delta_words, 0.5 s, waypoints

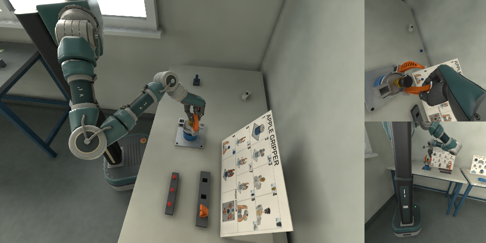R 53 662 527, 11 93 -34, 94 1 34, 5, tips 15 32 124, 16 59 126, 7 45 63, -10 43 56, -22 41 51. Base. Camera 1653, -1 79 61, 100 1 0

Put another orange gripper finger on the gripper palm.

R left 1 down 2 open 3t500497500i500503500m500500500r500500500l501499500 B500500500
